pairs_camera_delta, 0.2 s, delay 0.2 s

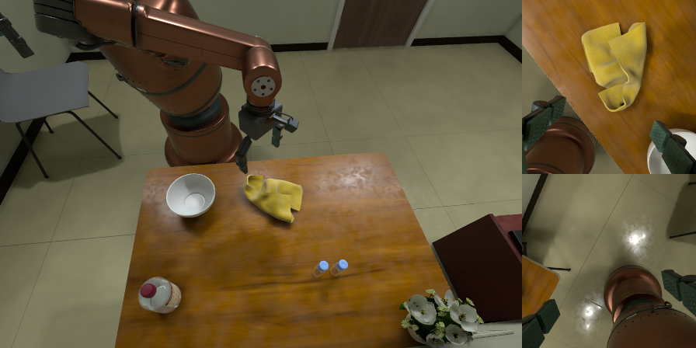R -619 -326 615, -1 55 84, -77 -54 34, 138. L -2 -53 709, -1 54 84, -70 60 -40, 120. Camera 739, 1 -54 -84

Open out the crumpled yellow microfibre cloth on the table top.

R: position x=+0 y=+0 z=+0 | L: position x=+1 y=+5 z=+11 rotation rx=+0.1 ry=+0.3 rz=+0.6 grip=-14
